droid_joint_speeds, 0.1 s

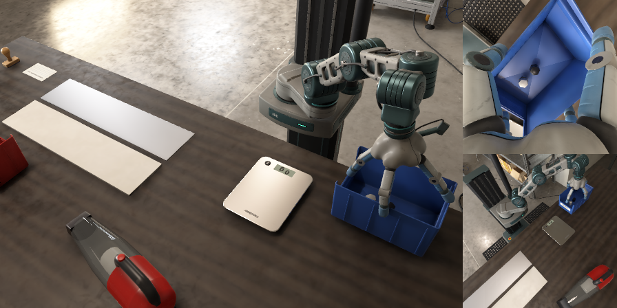R joints -58 8 39 38 56 99 -6, 475 481 137, 0 19 -98, 100 0 0, 145, tips 0 -81 158, 110 0 149, 0 83 158, -109 0 150. Torso joints 590. Camera 1167 551 883, -55 -44 -71, -57 82 -6

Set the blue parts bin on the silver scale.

[0.05, -0.04, -0.06, 0.02, -0.21, 0.02, 0.21, 0.19, 0.000, 0.000, 0.000, 0.000, 0.000, 0.000, 0.000, 0.000, 0.000, 0.025, 0.000, 0.009, 0.000]
